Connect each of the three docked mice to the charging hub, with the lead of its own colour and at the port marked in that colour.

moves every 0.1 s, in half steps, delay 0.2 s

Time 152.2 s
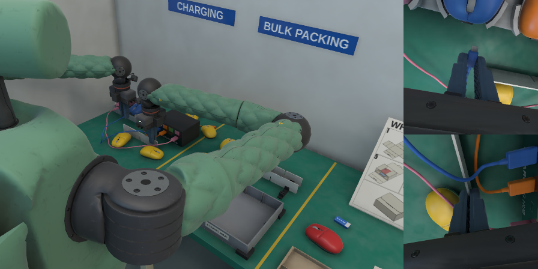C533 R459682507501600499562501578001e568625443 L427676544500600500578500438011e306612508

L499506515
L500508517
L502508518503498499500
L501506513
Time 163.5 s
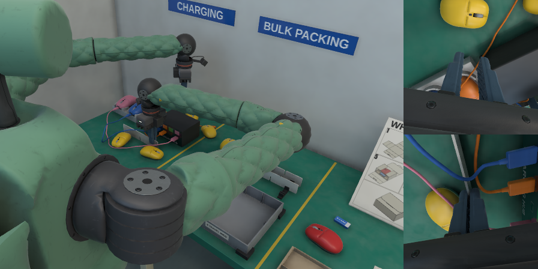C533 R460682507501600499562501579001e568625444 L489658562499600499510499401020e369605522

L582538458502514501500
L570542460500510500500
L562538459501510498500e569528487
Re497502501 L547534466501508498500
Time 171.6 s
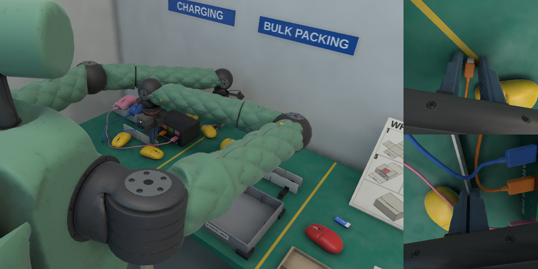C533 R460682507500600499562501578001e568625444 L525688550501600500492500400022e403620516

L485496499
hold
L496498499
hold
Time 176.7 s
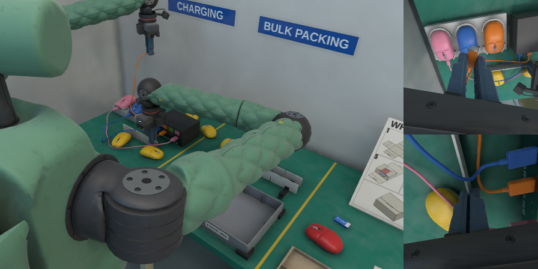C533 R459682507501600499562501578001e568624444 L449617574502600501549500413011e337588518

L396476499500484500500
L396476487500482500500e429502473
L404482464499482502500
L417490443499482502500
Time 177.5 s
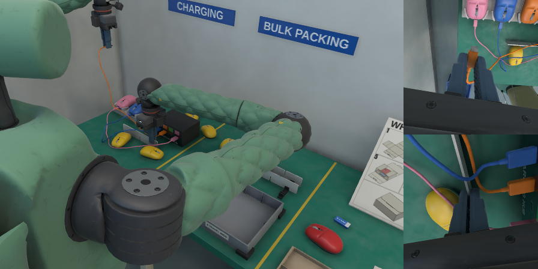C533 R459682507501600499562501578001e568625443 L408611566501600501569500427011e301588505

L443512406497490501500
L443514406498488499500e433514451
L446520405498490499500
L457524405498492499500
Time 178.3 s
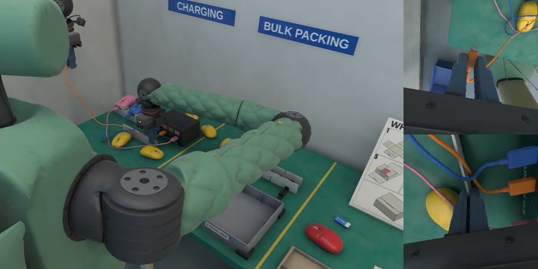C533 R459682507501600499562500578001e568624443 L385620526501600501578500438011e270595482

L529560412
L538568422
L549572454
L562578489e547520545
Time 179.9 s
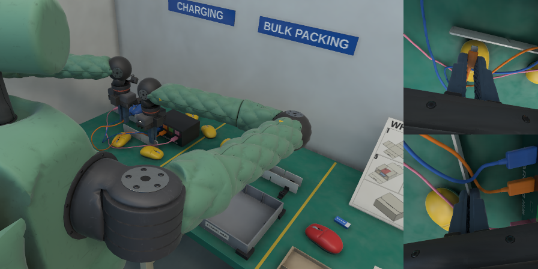C533 R459682507501600499562501579001e568624443 L434672527500600500578500438011e311612511

L520510514
Le517502506
hold
hold
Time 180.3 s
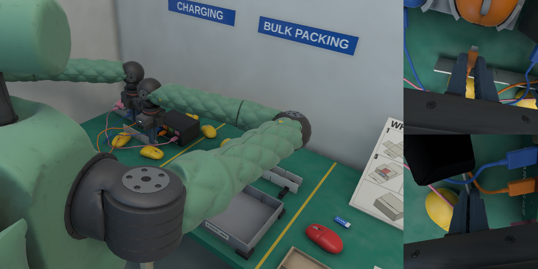C533 R459682507501600499562501579001e568624443 L441677532500600500578500438011e316614513

hold
hold
L503496499
L503496497
hold
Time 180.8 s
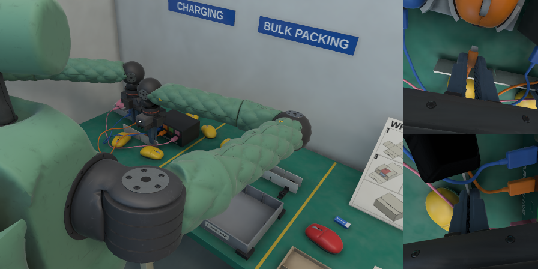C533 R459682507501600499562501578001e568624443 L441677532501600501578500438011e316613513

hold
L501498498
hold
L502498501
L504498501
L505502504
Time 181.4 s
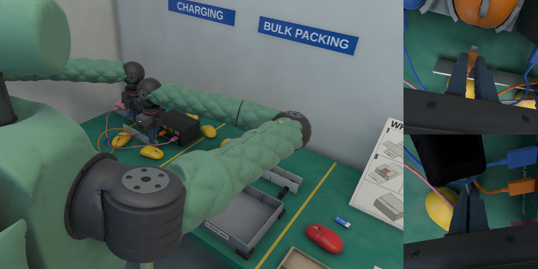C533 R459682507501600499562501578001e568624443 L441677532501600501578500438011e316613513

L505504508
L507506511
L508506512
L509506510
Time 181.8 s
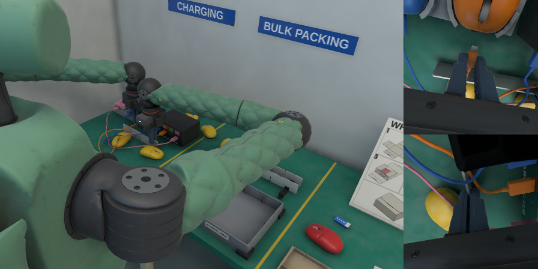C533 R459682507501600499562501578001e568624443 L442678534501600501579500438011e318614513

L508502507
L506500502
L503498499
hold
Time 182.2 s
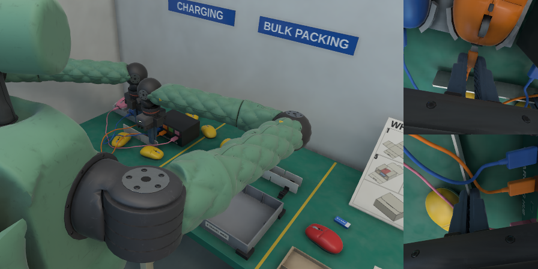C533 R459682507501600499562501578001e568624443 L443679536501600500578500438011e319614514

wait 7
L501496498
hold
hold
L503496499
hold
L503496499
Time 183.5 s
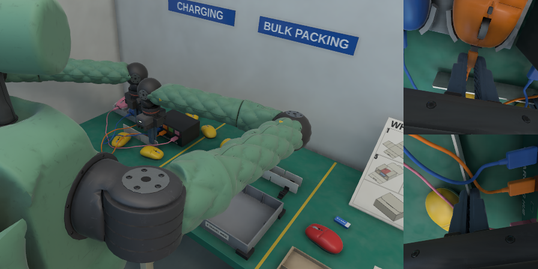C533 R459682507501600499562501578001e568624443 L443679536501600501578500438011e319614514

hold
L502496501
L504496501
hold
hold
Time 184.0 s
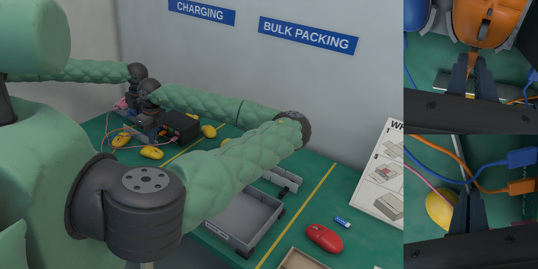C533 R459682507501600499562500578001e568624443 L444679537500600500578500438011e320614514

L502496501
L504496501
hold
L504496501
L501496498
hold
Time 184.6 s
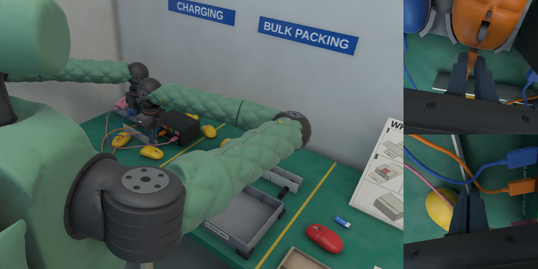C533 R459682507501600499562501578001e568624443 L444679537500600500578500438011e320614514

hold
L501498498500500500500
hold
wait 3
L503496499
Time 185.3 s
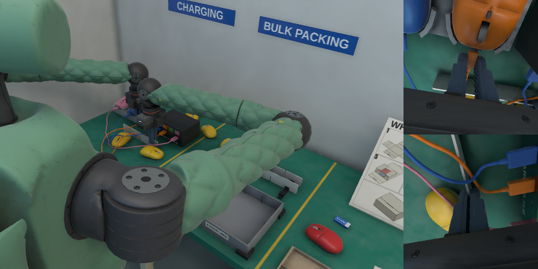C533 R459682507501600499562501578001e568624443 L444679537500600500578500438011e320614514

hold
hold
L504496501
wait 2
L504496501
L506496502
hold
L506496502
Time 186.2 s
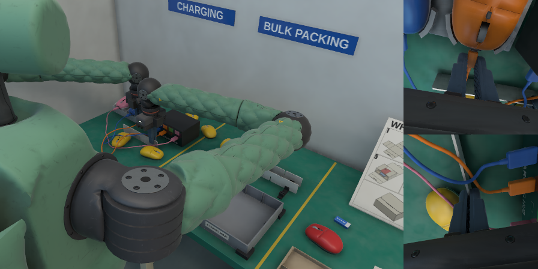C533 R459682507501600499562500578001e568624443 L444679537500600500578500438011e320614514

hold
L505496504
L507496505
hold
L505496504
hold
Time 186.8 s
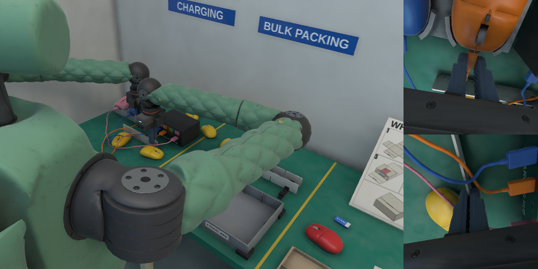C533 R459682507501600499562501578001e568624443 L445679538500600500578500438011e321615515

hold
L505496504
hold
hold
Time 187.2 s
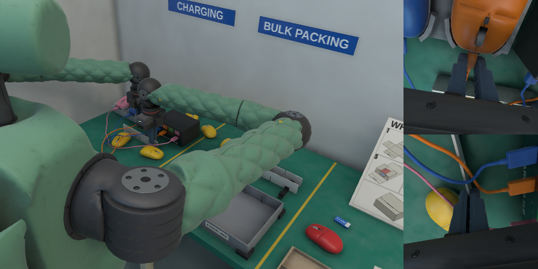C533 R459682507501600499562500578001e568624443 L445679538500600500578500438011e321615515

hold
L507496505
hold
L508496507
hold
L501498498500500500500
L501498498503500499500
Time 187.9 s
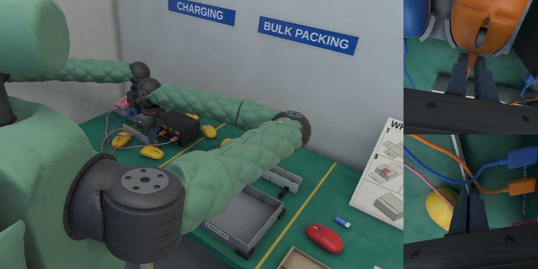C533 R459682507501600499562500579001e568624443 L445679538499600499578500438011e322615515

hold
hold
hold
hold
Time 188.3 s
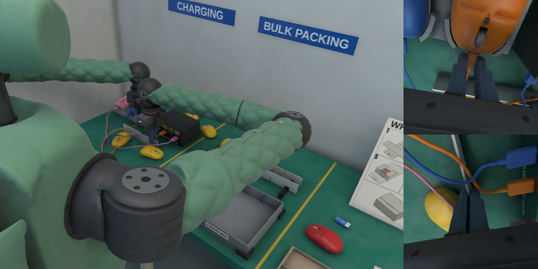C533 R460682507501600499562501578001e568624443 L445679538500600500578500438011e321615515

L503496499503500499500
L501496496
L500496496501500498500
hold
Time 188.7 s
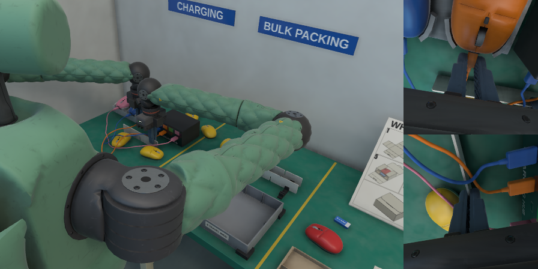C533 R459682507501600499562501578001e568624443 L445679538500600500578500438011e321615514

L500496496
L500496496
hold
hold
hold
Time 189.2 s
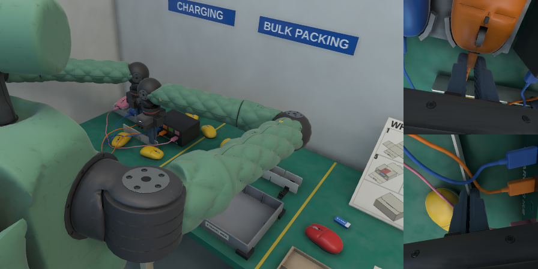C533 R459682507501600499562501578001e568624443 L444679538501600500578499438011e320615514

hold
hold
L501496498
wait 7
L501496498500500500514
L500496496500500500507
hold
hold
hold
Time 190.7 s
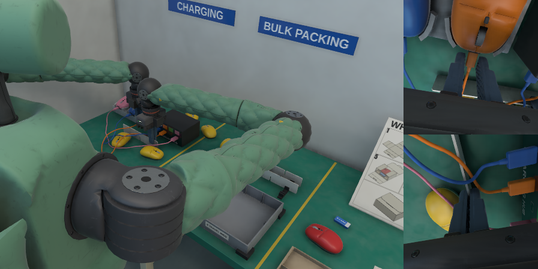C533 R459682507501600499562501579001e568624443 L444679537501600500578499438025e320615514

hold
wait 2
L499482497
L499466497502500501505
L497444497
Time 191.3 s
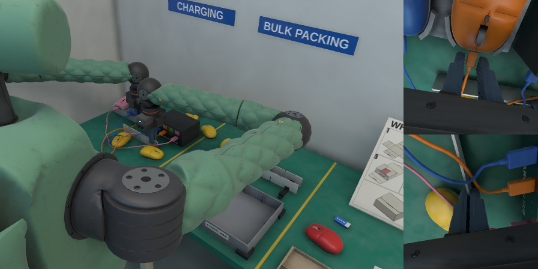C533 R459682507501600499562501578001e568624443 L444679537501600500578499438018e320615514

L493434495501504503515
L481426499499514502500
L470430501499524502514e479470494
L458434504500528500500
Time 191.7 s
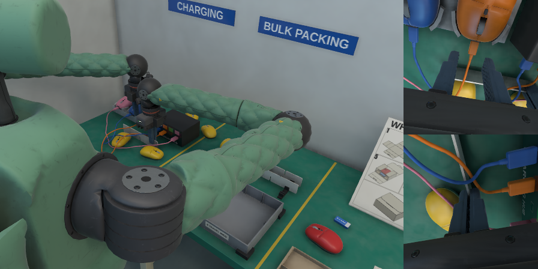C533 R459682507501600499562501578001e568624443 L443668537500600501577500436033e318610514

L452438503500530500511
L458446499500534500500
L465460491499538502510
L473468488499538502500
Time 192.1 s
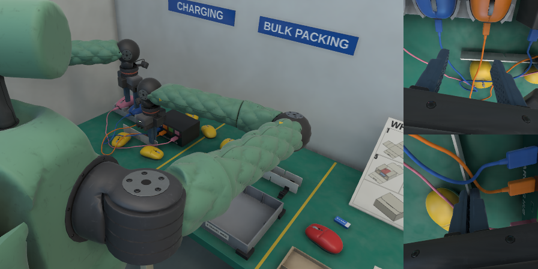C533 R459682507501600499562501579001e568624444 L434655539501600501562500421058e310604510

L474470488500536500510
L475472486500536500500e484490492
L476474485500536500509
L478476485500536500500
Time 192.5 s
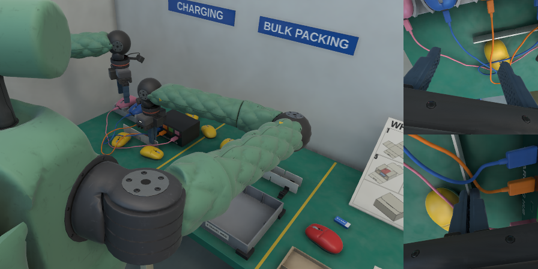C533 R460682507501600499562501578001e568624443 L428649537501600500538500408078e304602508

L480480484499538502510
L482482485499538502500
L482484485500536500509
L483488483500534500500
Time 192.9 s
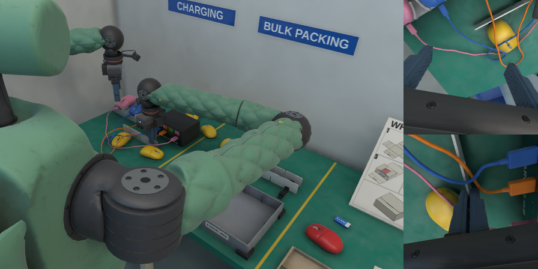C533 R459682507501600499562501578001e568624443 L423645534500600500513500401097e300600506

L487490482500532500504
L490494486500526500500e496498499
Re495504502 L493496491500518500500
L496496494500510500500
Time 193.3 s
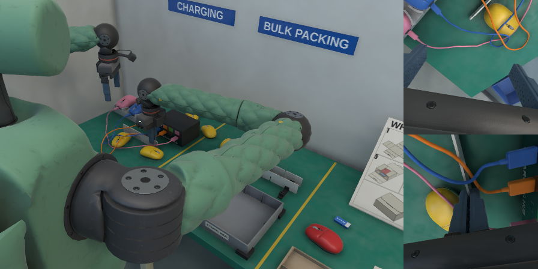C533 R459682507501600499562501578001e568624443 L419643531501600500488500401110e297600504

L500500496
hold
hold
hold
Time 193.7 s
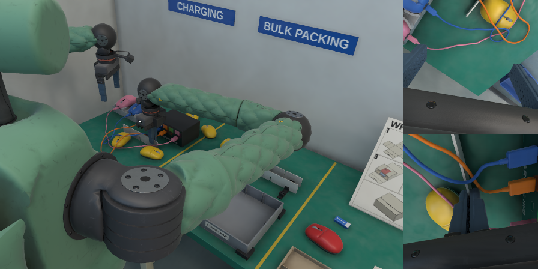C533 R459682507501600499562501578001e568624443 L419643531501600500482500402110e296601503

L501496496
L501496496
L502496494
hold
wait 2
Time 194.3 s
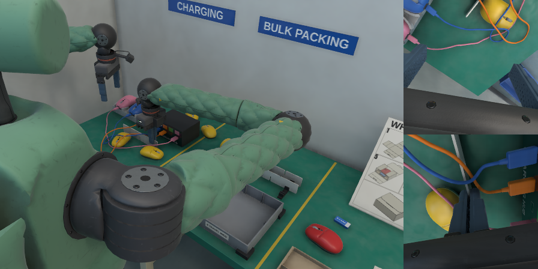C533 R459682507501600499562501578001e568624443 L419643530501600500482500402110e296601503

hold
R503496497
R506496496
R508496495502500501500
R508498496
R506498496
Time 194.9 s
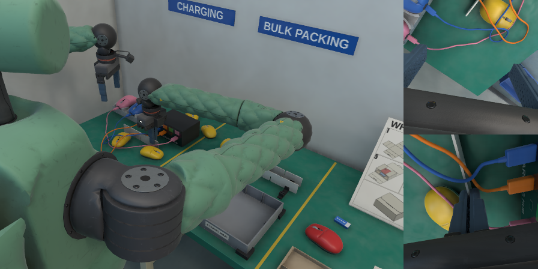C533 R460682507501600499562500578001e569624442 L419643530501600500482500402110e296601503

R503498497
R503498497
hold
R501498498
hold
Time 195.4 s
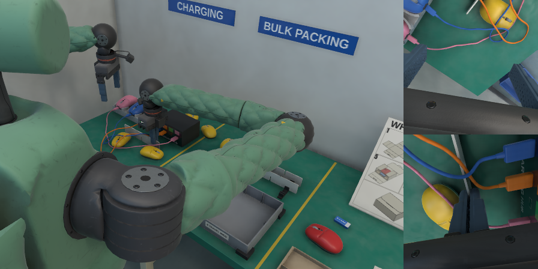C533 R461682507501600499562500579001e570624442 L419643530501600500482500402110e296601503

R501500498
hold
R501498498
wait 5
R501498498500500500515
R501498498499500502506
R501498498501500503508
R501496496502500501500
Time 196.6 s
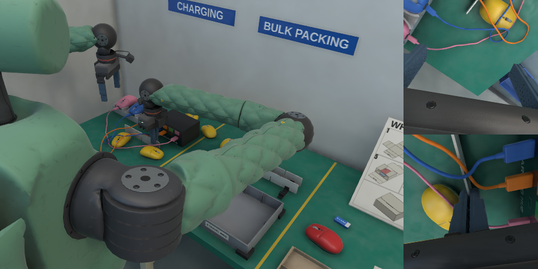C533 R461682507500600499562501579015e570624442 L419643530501600500482500402110e296601503

R501496496
hold
hold
hold
hold
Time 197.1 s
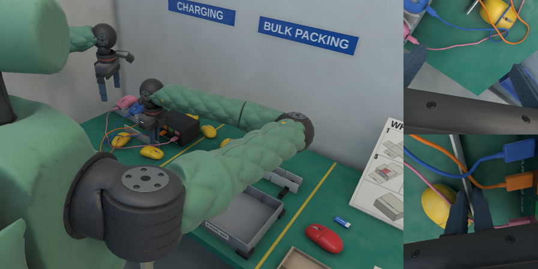C533 R461682507500600499562500579009e570624442 L419643530501600500482500402110e296601503

hold
hold
hold
hold
hold
hold
hold
R501496498500500500504
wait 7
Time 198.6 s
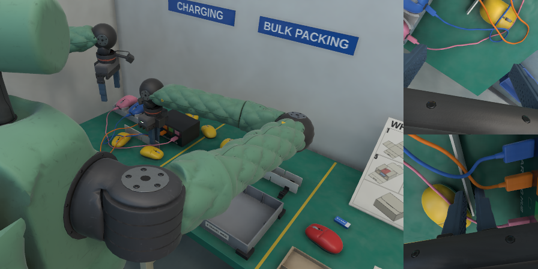C533 R461682507500600499562500579013e570624442 L419643530501600500482500402110e296601503

R501498498500500500503
hold
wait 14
R501492496
R501488496
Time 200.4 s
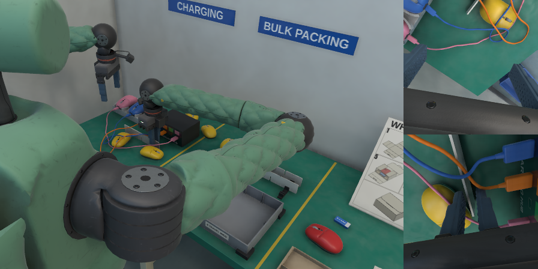C533 R461682507500600499562500579016e570624442 L419643530501600500482500402110e296601503

R501482496
R503478497
R503474497
R504472495
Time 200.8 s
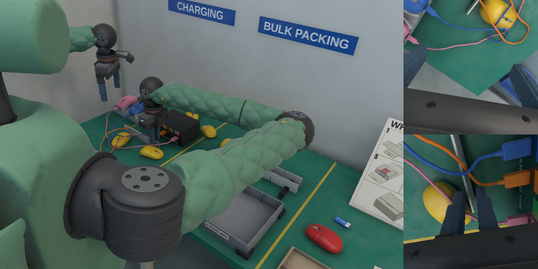C533 R461680507500600499562500579016e570623442 L419643530501600500482500402110e296601503

R504470495
R504470495
R502470494
R502472494
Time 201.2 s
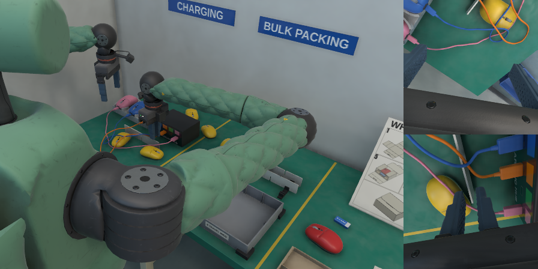C533 R462675506500600499562500579016e571620442 L419643530501600500482500402110e296601503

R503474497
R503476497
R501480496
R501484496
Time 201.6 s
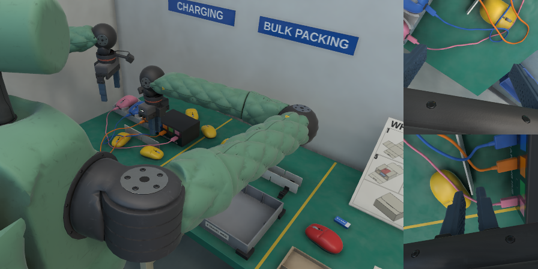C533 R462669506500600499562500579016e571617442 L419643530501600500482500402110e296601503

R501490498
hold
R501496498
hold
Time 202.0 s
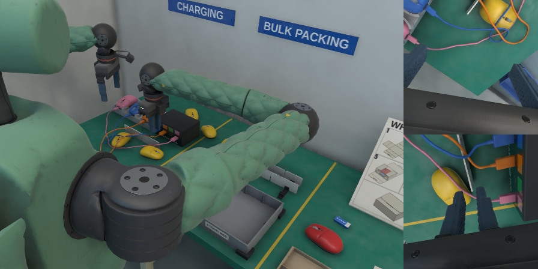C533 R462667506500600499562500579016e571616442 L419643530501600500482500402110e296601503

R502494494500500500509
R511484487500504500500
R518470479500506500519
R529452468500510500500
R536440456500514500520
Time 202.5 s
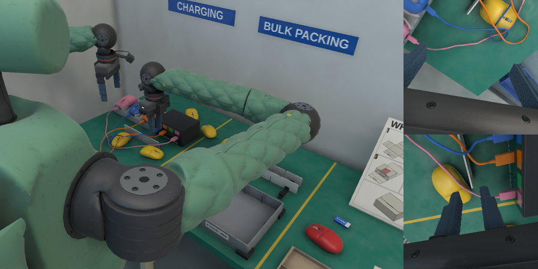C533 R464666505500600499563500577035e572616441 L419643530501600500482500402110e296601503

R545436448500516500500
R550436442500518500513
R555442437499520502500
R558452432499522502506
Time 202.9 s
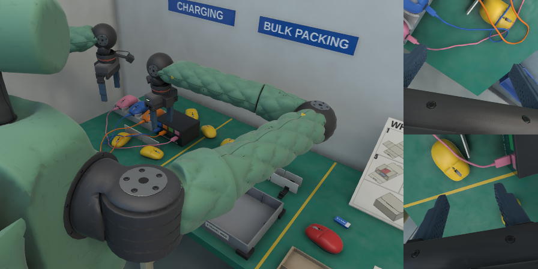C533 R472654496500600500571500571070e579610434 L419643530501600500482500402110e296601503

R561454429500526500500
R560458426498526499507e550480429
R560460426498526499500
R563462423498526499505
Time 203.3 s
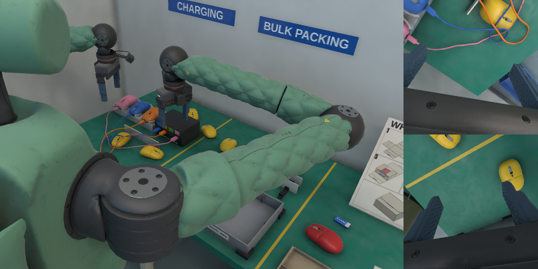C533 R485643480500600500583500556086e593604417 L419643530501600500482500402110e296601503

R563466423500524500500
R563470423500524500506
R564472421498526499500e543488401
R562474421498526499506 Le509504505
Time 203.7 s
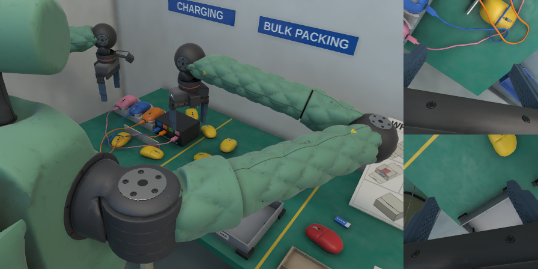C533 R498636465500600500591500541097e603601398 L419643530501600500482500402110e296601503

R562478421500524500500
R564480421500524500504
R558492424497522501500
R553490432497520501503
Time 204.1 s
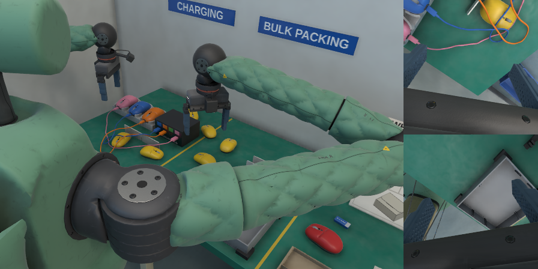C533 R511632449500600500597500524107e611598374 L419643530501600500482500402110e296601503

R540494445498514499500
R531496458500510500500
R515496478500506500500
hold
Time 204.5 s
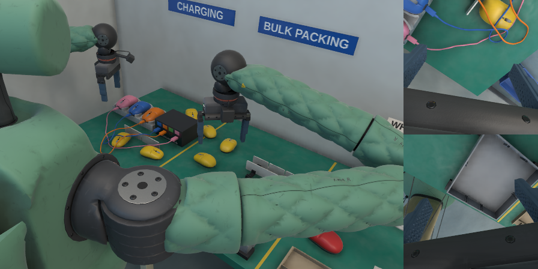C533 R520631437499600500599501513110e614599355 L419643530500600500482500402110e296601503

hold
hold
hold
R497496497
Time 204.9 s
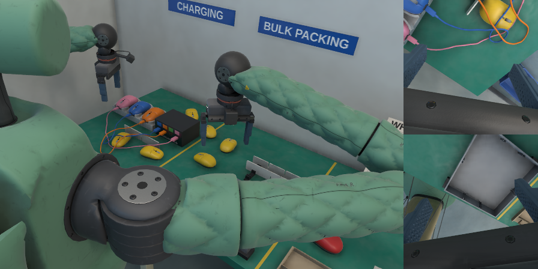C533 R521631436499600500599501511110e614599354 L419643530500600500482500402110e296601503

R494498498
hold
hold
hold
hold
